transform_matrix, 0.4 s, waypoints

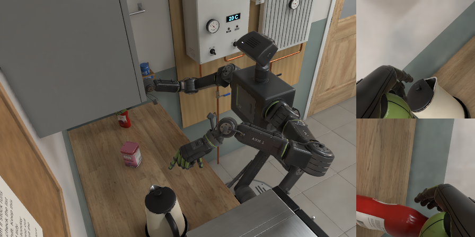R 644 -456 1048, 51 -60 -62, 76 65 0, 86, tips 15 -3 125, 21 98 126, 4 99 126, -12 100 122, -27 98 106. L 524 272 1220, 27 -3 -96, -95 14 -27, 72, tips 15 13 123, 15 -106 124, 6 -44 74, -10 -40 66, -22 -39 59. Base. Camera 735 930 2002, -23 -75 -62, -93 36 -9
right matrix: -0.399 0.763 0.508 0.644 0.475 0.646 -0.597 -0.456 -0.784 0.004 -0.620 1.048; gripper: 0.086; thumb: 0.015 -0.003 0.125; index: 0.021 0.098 0.126; middle: 0.004 0.099 0.126; ring: -0.012 0.100 0.122; little: -0.027 0.098 0.106
left matrix: -0.141 -0.953 0.267 0.524 -0.990 0.137 -0.034 0.272 -0.004 -0.269 -0.963 1.220; gripper: 0.072; thumb: 0.015 0.013 0.123; index: 0.015 -0.106 0.124; middle: 0.006 -0.044 0.074; ring: -0.010 -0.040 0.066; little: -0.022 -0.039 0.059
base: 0.000 0.000 0.000

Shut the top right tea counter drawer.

right matrix: -0.398 0.763 0.510 0.650 0.474 0.647 -0.597 -0.462 -0.785 0.004 -0.619 1.041; gripper: 0.088; thumb: 0.015 -0.005 0.124; index: 0.021 0.098 0.125; middle: 0.004 0.098 0.125; ring: -0.012 0.099 0.122; little: -0.028 0.100 0.105
left middle: 0.007 -0.044 0.074; ring: -0.010 -0.040 0.065
